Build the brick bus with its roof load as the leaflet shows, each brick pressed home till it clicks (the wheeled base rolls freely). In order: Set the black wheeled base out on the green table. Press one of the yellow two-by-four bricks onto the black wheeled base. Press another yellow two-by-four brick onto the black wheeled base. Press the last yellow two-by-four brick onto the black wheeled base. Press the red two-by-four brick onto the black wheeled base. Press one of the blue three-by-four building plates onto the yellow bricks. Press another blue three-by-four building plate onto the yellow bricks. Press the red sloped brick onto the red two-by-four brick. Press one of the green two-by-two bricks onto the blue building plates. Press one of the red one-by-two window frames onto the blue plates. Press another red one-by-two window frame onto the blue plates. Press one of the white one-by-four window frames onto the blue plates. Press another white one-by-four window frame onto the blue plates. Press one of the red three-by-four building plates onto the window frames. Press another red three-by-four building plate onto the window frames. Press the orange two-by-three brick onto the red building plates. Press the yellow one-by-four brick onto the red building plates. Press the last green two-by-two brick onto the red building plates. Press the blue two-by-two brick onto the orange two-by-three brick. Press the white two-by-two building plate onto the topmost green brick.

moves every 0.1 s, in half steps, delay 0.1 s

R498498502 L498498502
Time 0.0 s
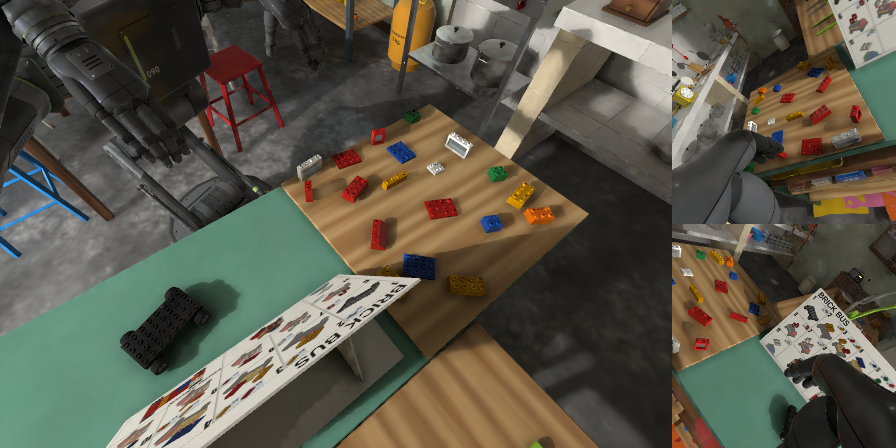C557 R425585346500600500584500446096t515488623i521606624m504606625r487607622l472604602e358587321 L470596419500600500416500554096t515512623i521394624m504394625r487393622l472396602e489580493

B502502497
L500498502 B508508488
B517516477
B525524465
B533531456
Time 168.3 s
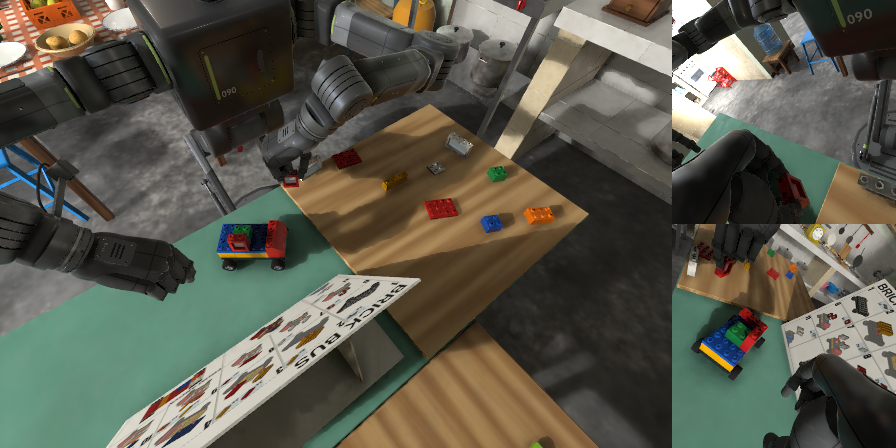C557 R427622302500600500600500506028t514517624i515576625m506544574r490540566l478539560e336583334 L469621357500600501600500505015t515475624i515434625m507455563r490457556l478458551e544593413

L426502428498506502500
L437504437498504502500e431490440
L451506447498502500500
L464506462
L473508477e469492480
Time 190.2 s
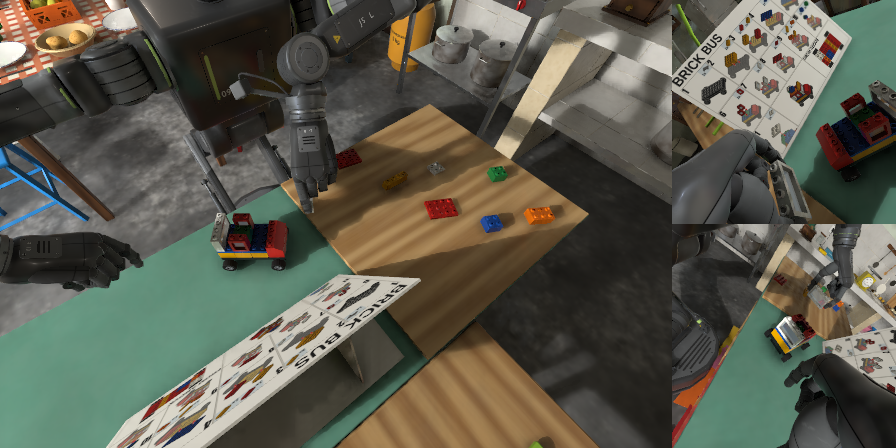C557 R401621304500600500589500545051t515501624i515592625m506543574r490540566l478539559e328588342 L477619341501600501492499600039t515491625i515419625m507455563r490458556l478459551e534555413

L420514452498510500500
L434520461498508500500
L453524472
L473526485
L488522493
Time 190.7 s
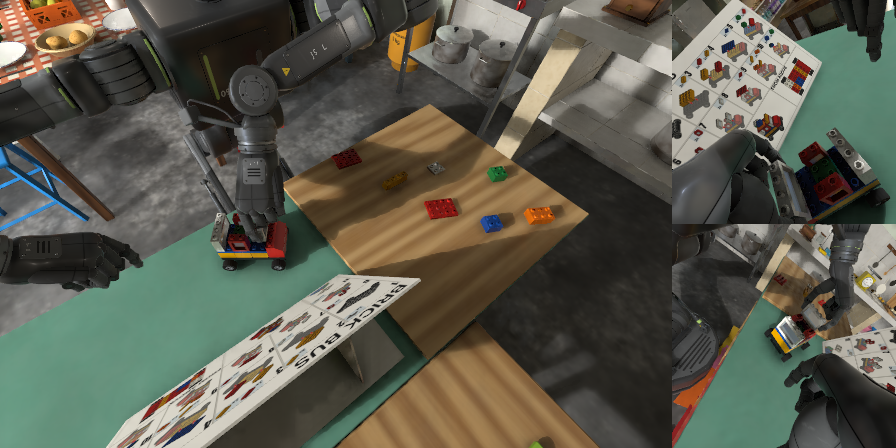C557 R401622304500600500589500545051t515501624i515592625m506543574r490540566l478539559e328588342 L459624330500600500499500600039t515491625i515419625m507455563r490458556l478459551e522559400

hold
hold
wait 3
L500496504
hold
hold
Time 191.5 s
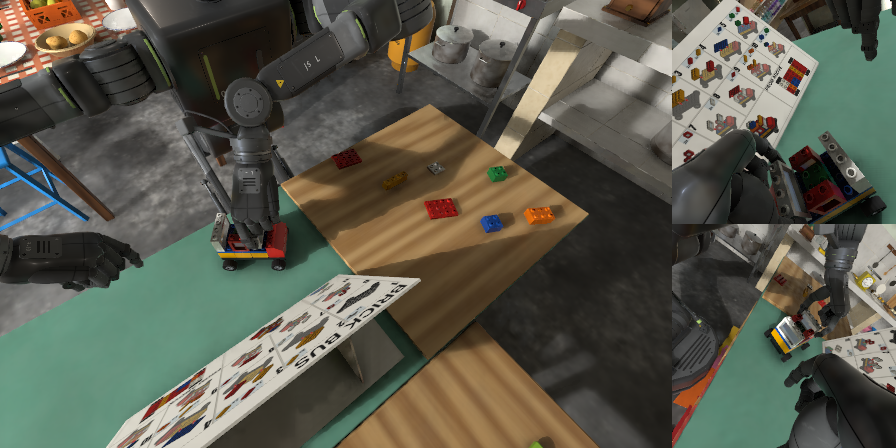C557 R401621304500600500589500545051t515501624i515592625m506543574r490540566l478539559e328588342 L458626329500600500499500600039t515491625i515419625m507455563r490458556l478459551e522560399

L502498504
hold
hold
L506500502e496492502
L512502501502498500500e500496502
L512504501
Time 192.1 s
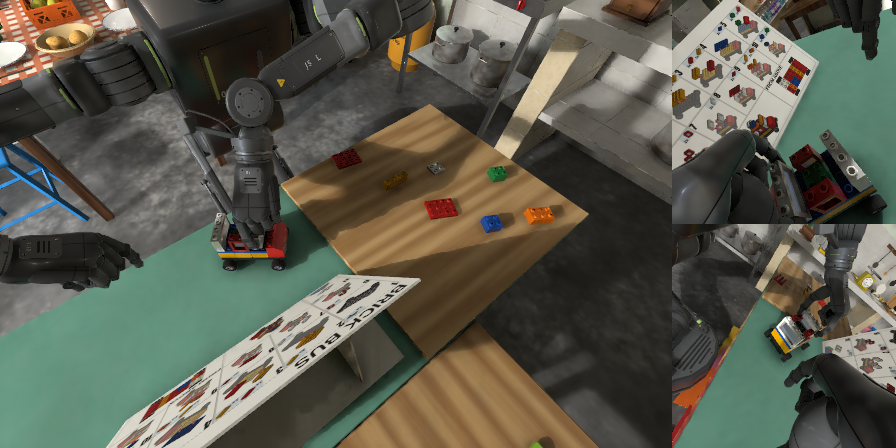C557 R401622304500600500589500545051t515501624i515592625m506543574r490540566l478539559e328589342 L459627330500600501499499600039t515491625i515419625m507455563r490458556l478459551e522559400

L506502502
L502504504
L500502504
L500502502
L500502502
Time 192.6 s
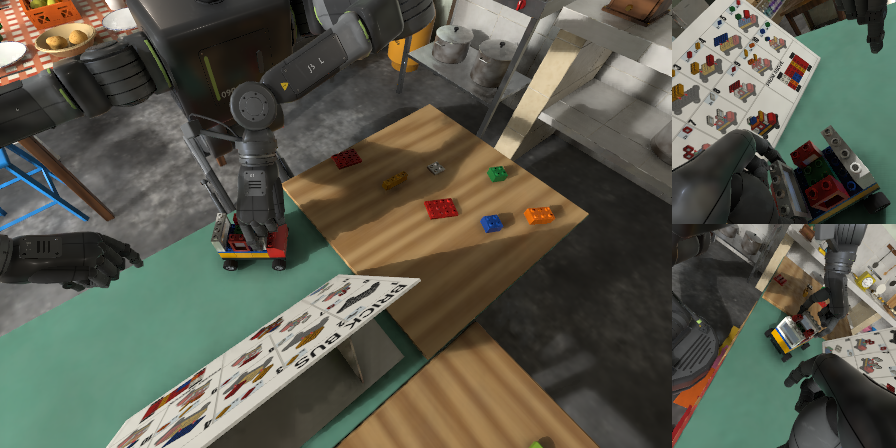C557 R401621304500600500589500545051t515501624i515592625m506543574r490540566l478539559e328589342 L460628329500600501498499600039t515491625i515419625m507455563r490458556l478459551e522560400

L500506502
L500508504
L500516504
L500524502502500500500t504469495r500499499
L502522502
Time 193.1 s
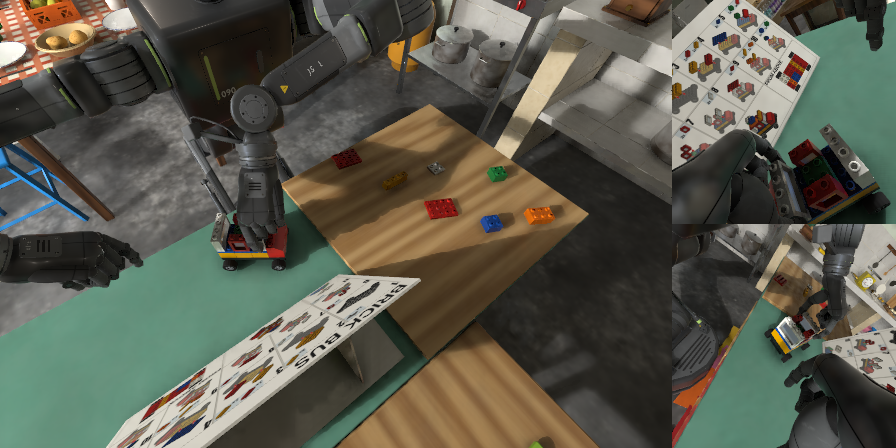C557 R401621304500600500589500545051t515501624i515592625m506543574r490540566l478539559e328589342 L460630329500600500498500600039t515491624i515419625m507455563r490458556l478459551e522561399

hold
L502510504t502469495i503529494
L502504504
L502502504
L502502504500500500500
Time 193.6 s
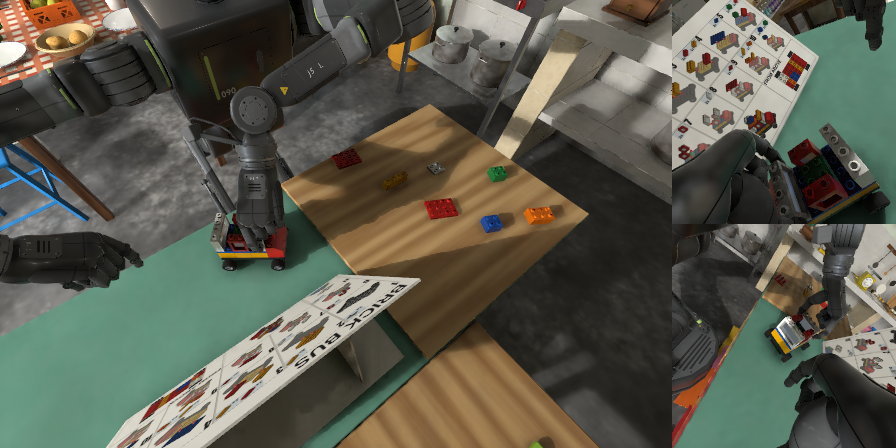C557 R401622304500600500589500545051t515501624i515592625m506543574r490540566l478539559e328589342 L460630329500600501498499600039t515492624i515420625m507455563r490457556l478459551e522561399

hold
hold
hold
L502500504t501477497i502523496
L502498504t501492500i501508500
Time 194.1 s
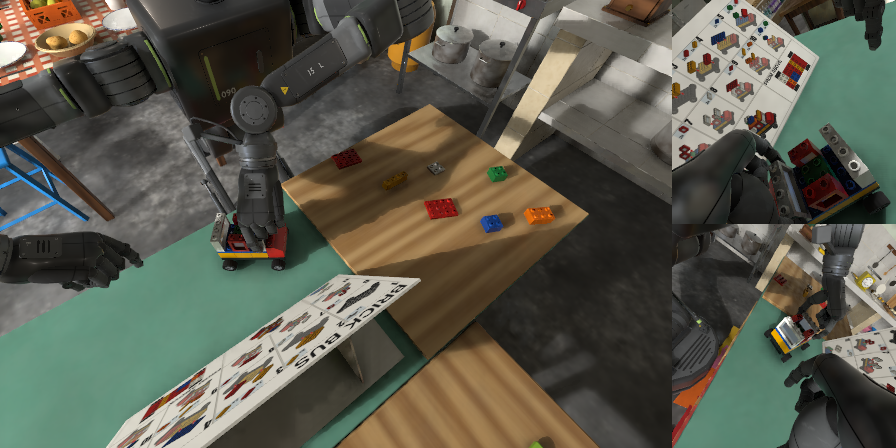C557 R401621304500600500589500545051t515501624i515592625m506543574r490540566l478539559e328589342 L460629329500600501499499600039t515492624i515419625m507455563r490457556l478459551e523561399

Lt500501500i500499500
L500496504t500501500i500499500
Lt500502500i500499500
L500494502t500502500i500499500
L500478502t500505500i500494500m500500502r500501501l500501501
L502460502t500506500i500489500m500501506r500503503l500501504
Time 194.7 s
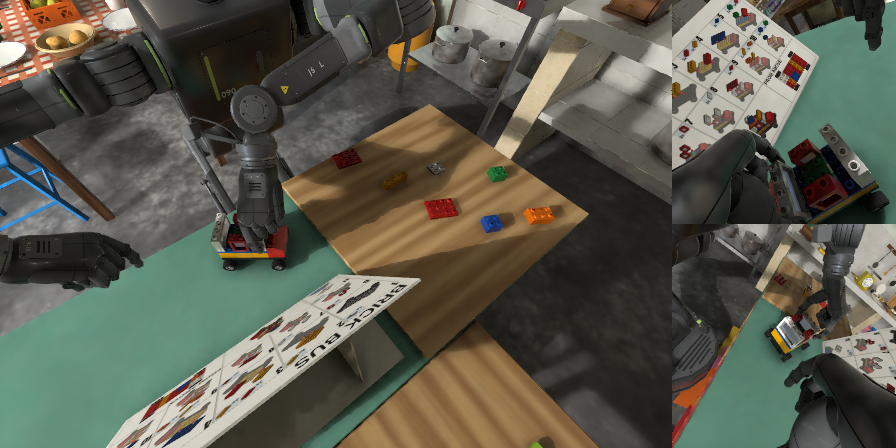C557 R401621304500600500589500545051t515501624i515592625m506543574r490540566l478539559e328589342 L460629329500600501498499600044t515495625i515416625m507455563r490457556l478459551e523561400

L502450502t500504500i500492500r500502506l500501503e495474510
L500452502m500500506r500501504l501501506e493472510
L500468504m500500506r500500503
Lr500500502
Lr500500502l500500502
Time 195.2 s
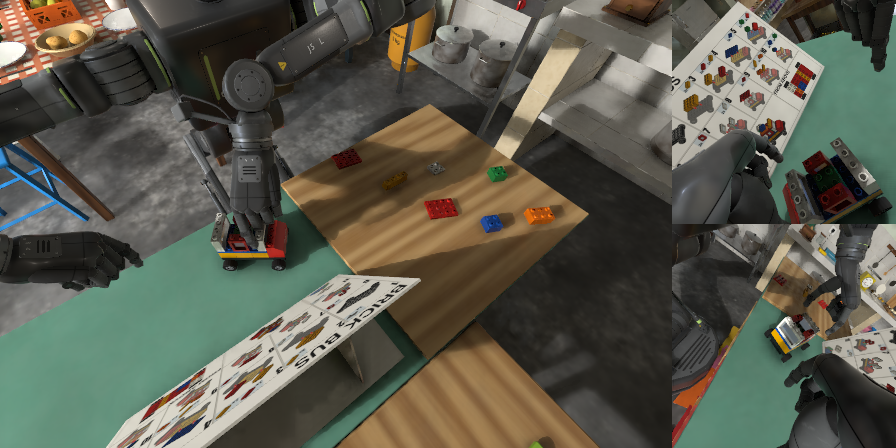C557 R401621304500600500589500545051t515501624i515592625m506543574r490540566l478539559e328588342 L460619330500600501498499600053t515499625i515407625m507456572r490460562l479460558e522556402

L500498502m500500501r500500502
L500498502r500500502
hold
Lt500503500i500496500
Lt500508500i500492500r500500501
Lt500511499i500489499
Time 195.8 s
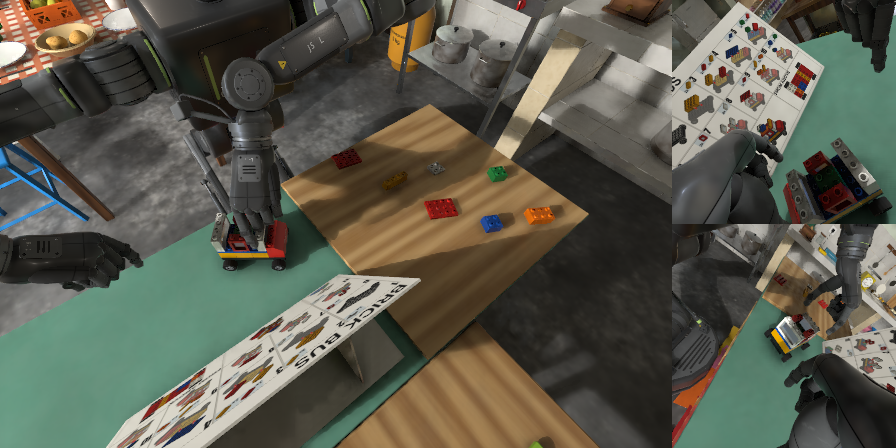C557 R401621304500600500589500545051t515501624i515592625m506543574r490540566l478539559e328588342 L460619329500600501498499600058t515503625i515403626m507456574r490460565l478460559e522556402

Lt501510498i501492498r500500501
hold
hold
Lt500501500
hold
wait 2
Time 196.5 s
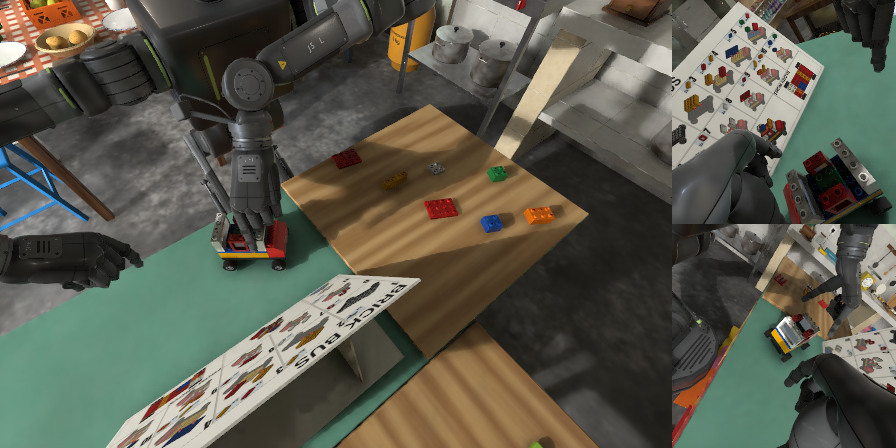C557 R401621304500600500589500545051t515501624i515592625m506543574r490540566l478539559e328588342 L460619329500600501498499600070t515512623i516399625m507456574r490460566l479460559e522556402

hold
L522496509500496500500t500495501i500505500
L545494516500490500500t500489501i500510500
L573496522500478500500t500487501i500509500
L591498527498466500500t500488499
L605502531498452500500t500489493i500506490e534482544
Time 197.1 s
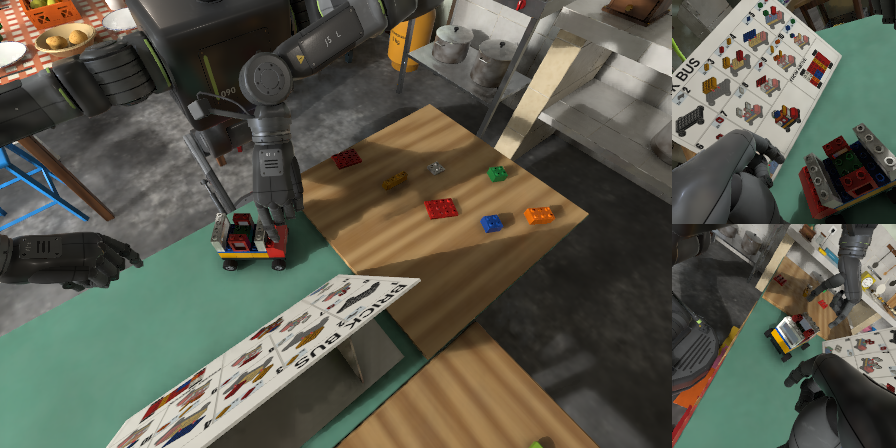C557 R401621304500600500589500545051t515501624i515592625m506543574r490540566l478539559e328588342 L473619333500600501484499599051t515499624i516410626m507456574r490460566l479460559e530555408

L612504536500440500500t500489488i500509486
L618508536500432498500t501490496i500507499
L620512536500426498500t499501500i499498501
L620514536500424500500t499500496i499501496e519498525
L618518536500422500500t499496497i500505496e515498521
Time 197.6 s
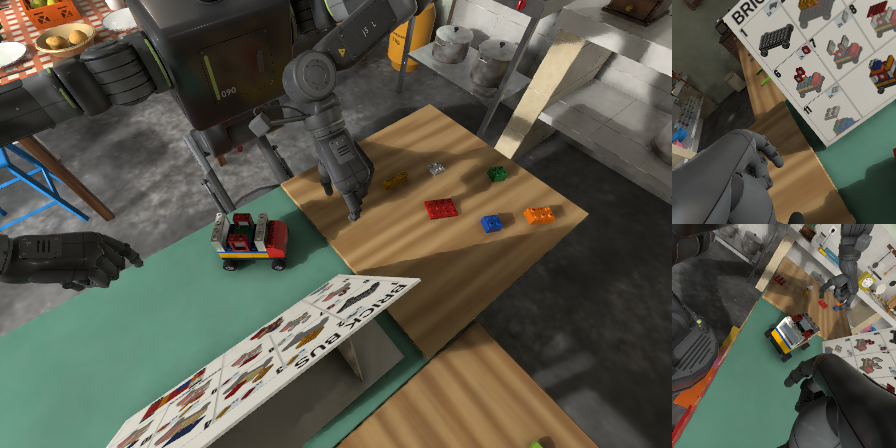C557 R401621304500600500589500545051t515501624i515592625m506543574r490540566l478539559e328589342 L500621341500600500435500576037t515489618i515416620m507456574r490460566l479460559e536553417

L618522536500422498500t501486496i502514497m500500497r500500497l500500498e513506513
L618526536502424498500t500499497i500499498m500500501r500500501l500501500e516516509
L618530534502426498500t501497499i501503498m500500499r500500499l500500499e518520509
L614536534500430498500t500508498i499492497m500500502r500500502l501500502e516526503
L603538531500440498500t500501500i500501499m499500500r499500500l501500500e518526507
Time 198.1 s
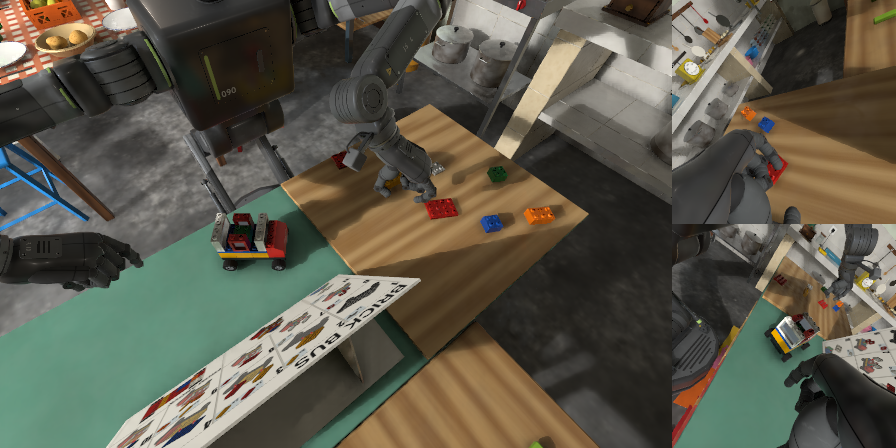C557 R401621304500600500589500545051t515501624i515592625m506543574r490540566l478539559e328589342 L534629350500600500401500513029t516483613i516423614m507456573r490460565l478461559e542557422

L591540531500452500500t500494498i500506498m500500498r500499498l500500498
L575540524500464500500t500502499i500498499m500500501r500500501l500500501
L559538519500476498500r500500501l500500501
L541532514
L526524509
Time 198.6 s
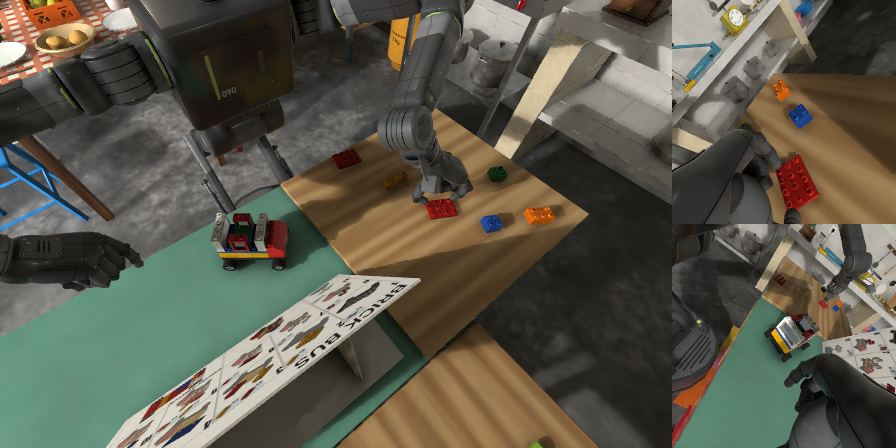C557 R401621304500600500589500545051t515501624i515592625m506543574r490540566l478539559e328589342 L552640355500600500401500484033t516486611i516420612m506456574r490460566l479461559e546565423

L514512507500500500500
hold
hold
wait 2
L502508500
L502516500498500500500
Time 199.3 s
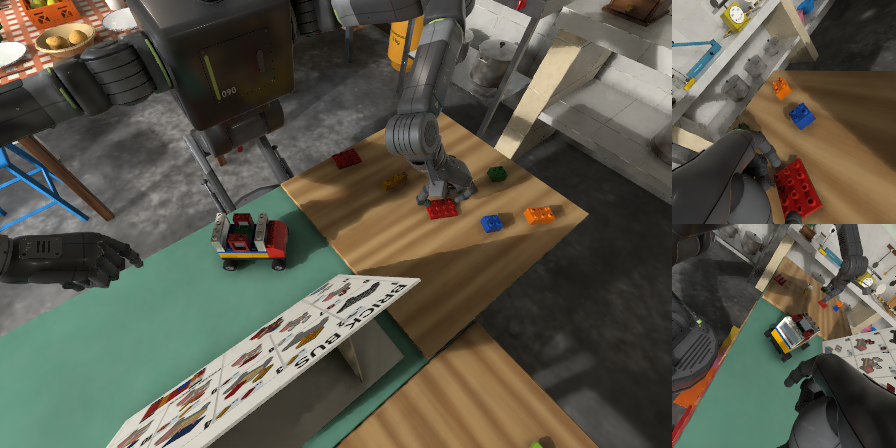C557 R401621304500600500589500545051t515501624i515592625m506543574r490540566l478539559e328589342 L554642356500600500401500484035t516487611i515419612m506456574r490460566l479461559e547566424

L502520500
L502514502
L502506502
hold
L500500504
Li499500500
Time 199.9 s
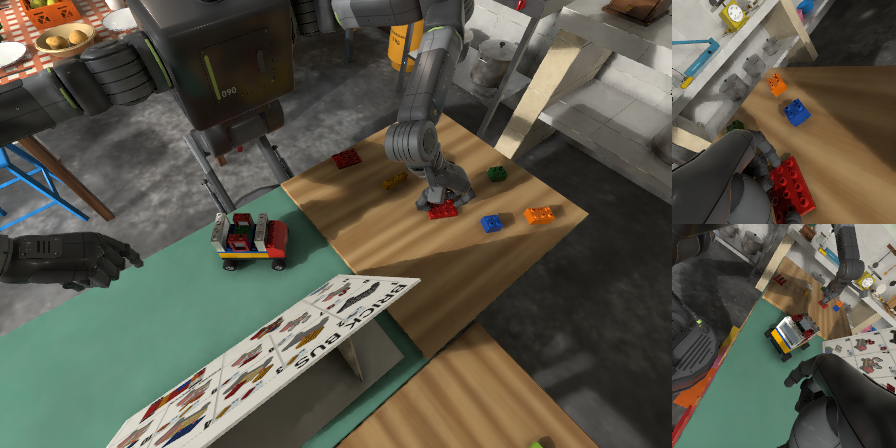C557 R401621304500600500589500545051t515501624i515592625m506543574r490540566l478539559e328589342 L554645355500600499401500484035t516487611i515419612m506456574r490460566l479461559e547568423

hold
Lt501495495
L500502504t500497500i501503500m500500499
Lt500496500i501505499m500500497r500500498l500500498
Lt499497502r500500497
Lt499497499i500505498m500500497l501500497
Lm500500497r500500497
Lm500500497l501499498
L500498504t500496499i500503499m500500497r500499498l500499498e496494496
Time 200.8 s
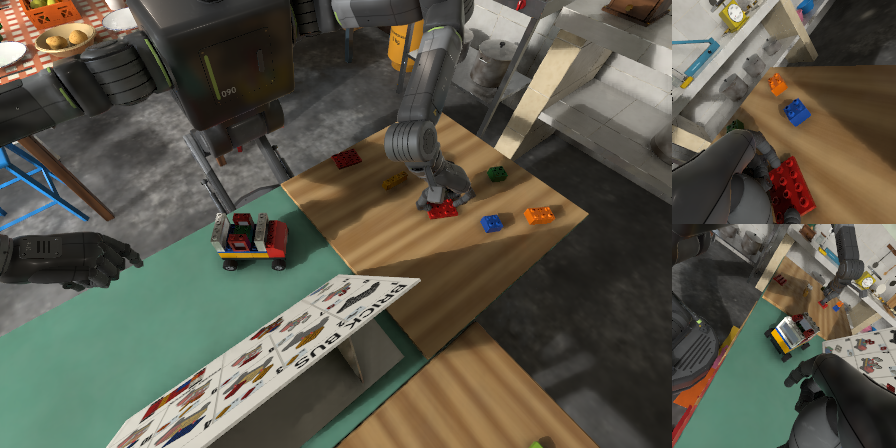C557 R401621304500600500589500545051t515501624i515592625m506543574r490540566l478539559e328589342 L554646355500600499401500484032t516485610i515421610m506456571r490460563l479461557e547568423

L498482502e494482500
L492462500500502500500e494478502
L472444495500512500500i500504499m500500499r500499498l500500499e492470506
L448442489500524500500
L423446482500536500500t501494499i501505499m500499498r500499498l500499498
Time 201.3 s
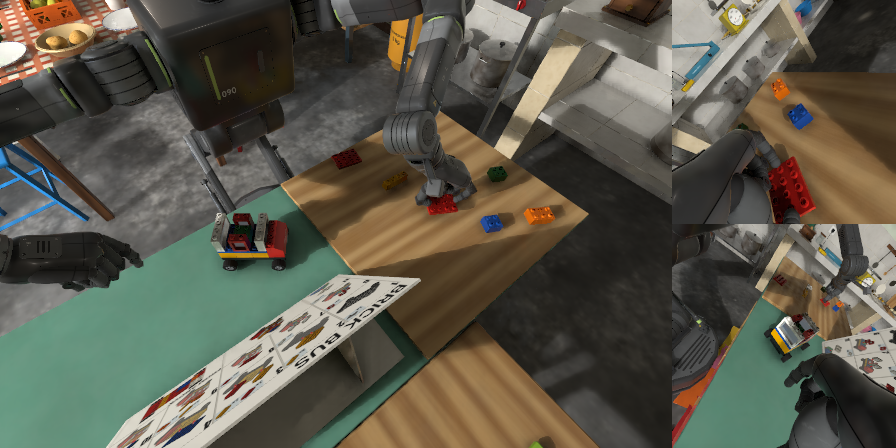C557 R401621304500600500589500545051t515501624i515592625m506543574r490540566l478539559e328589342 L550638355500600500401500489032t516485609i515421610m506456567r490459560l478460554e546562424

L403450475500548500500t501493499i501506499m500500497r500499498
L393458474500556500500m500500497r500499498l500499498e477466489
L391466474500562500500m500499498r500499498e477468489
L389468474500566502500m500499498l500500498
L389474474500568502500r499499498
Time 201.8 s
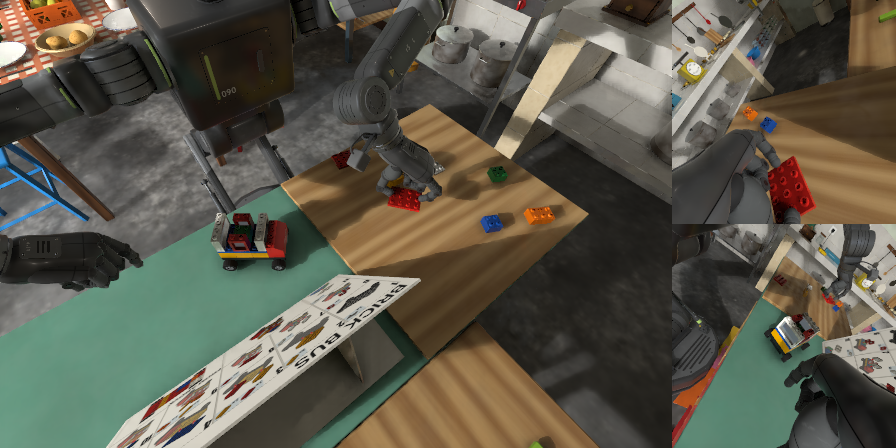C557 R401621304500600500589500545051t515501624i515592625m506543574r490540566l478539559e328589342 L524627348501600500407501536032t516485609i516420610m506455564r490457557l478458552e540554421

L389476472500570502500
L387480472500570500500e479490479
L387482472500568500500e479492477
L385482472500568502500e475498471
L385486472500566502500e476506467
